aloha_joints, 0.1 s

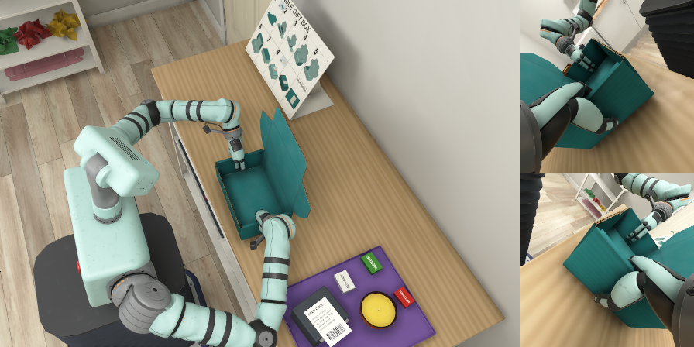R joints 62 43 -45 105 107 -84 -2, 464 -42 867, 0 0 -100, 2 100 0, 5, tips 12 24 104, 18 41 105, 3 41 106. L joints 42 56 -20 106 125 -97 -17, 467 200 880, 0 -6 -100, -4 100 -6, 5, tips 13 -29 104, 18 -46 105, 3 -47 106. Torso joints 193. Base. Camera 219 -632 2202, 20 50 -84, 93 -36 1
[0.737, 0.973, -0.356, 1.846, 2.176, -1.693, -0.294, 0.06, 0.013, -0.029, 0.104, 0.018, -0.046, 0.105, 0.003, -0.047, 0.106, 1.075, 0.745, -0.792, 1.832, 1.871, -1.464, -0.034, 0.06, 0.012, 0.024, 0.104, 0.018, 0.041, 0.105, 0.003, 0.041, 0.106, 0.193, 0.000, 0.000, 0.000]

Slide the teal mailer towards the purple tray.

[0.727, 0.980, -0.347, 1.851, 2.181, -1.692, -0.299, 0.00, 0.014, -0.038, 0.101, 0.017, -0.038, 0.102, 0.004, -0.043, 0.104, 1.078, 0.743, -0.795, 1.839, 1.865, -1.464, -0.024, 0.00, 0.013, 0.033, 0.102, 0.017, 0.038, 0.103, 0.004, 0.035, 0.103, 0.193, 0.024, -0.043, 0.029]
